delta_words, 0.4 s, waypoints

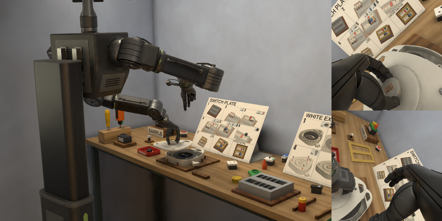R 87 376 1964, 2 100 2, 18 -2 98, 66, tips 12 0 104, 20 79 105, 5 79 105, -8 34 55, -18 33 50. L 21 557 2004, -1 100 -1, -78 -1 -62, 33, tips 12 -14 104, 20 -59 106, 5 -61 105, -8 -36 47, -18 -35 43. Base. Camera 669, -1 20 98, 100 3 0

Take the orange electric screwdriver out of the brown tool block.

R right 5 up 77 near 21 tipnear 1 ccw 18 tipleft 1 close 1t500500500i500500500m500500500r500500500l500500500 L right 63 down 20 away 4 tipaway 0 close 15t502479495i498512497m500510497r500501501l500500500 B500500500
